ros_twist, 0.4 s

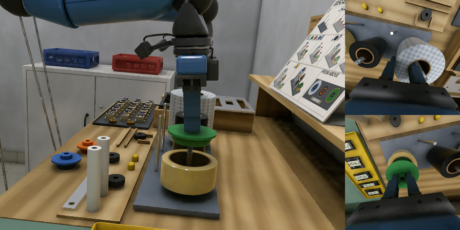R 535 -283 150, 10 0 -99, 0 100 0, 25. L 535 -47 146, 0 3 -100, 0 100 3, 37. Base. Camera 525 -860 303, -5 97 -24, 99 7 8

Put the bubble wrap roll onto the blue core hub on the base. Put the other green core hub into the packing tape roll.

right_twist: {linear: {x: 0.000, y: 0.000, z: 0.000}, angular: {x: 0.00, y: 0.00, z: 0.00}}
right_gripper: {position: 0.000}
left_twist: {linear: {x: 0.000, y: -0.001, z: 0.000}, angular: {x: 0.00, y: 0.00, z: 0.00}}
left_gripper: {position: 0.052}
cmd_vel: {linear: {x: 0.000, y: 0.000}, angular: {z: 0.000}}
